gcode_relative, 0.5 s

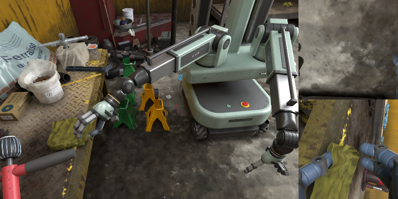R 500 -782 488, 61 -68 -41, 28 -30 91, 34, tips 0 -27 145, 12 25 147, -12 25 147. L 566 -18 196, 0 0 -100, 0 -100 0, 126, tips 0 75 145, 12 -74 147, -12 -74 147. Camera 916 -546 1024, -73 3 -68, 8 100 -4

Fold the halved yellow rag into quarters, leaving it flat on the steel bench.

T1 G91 G1 X-1.5 Y1.0 Z-5.8 A0.0 B0.0 C0.0 S17.8
T1 M100 (thumb) 0.0 6.1 0.5
T1 M100 (index) 0.0 -8.4 0.0
T1 M100 (middle) 0.0 -7.3 0.0
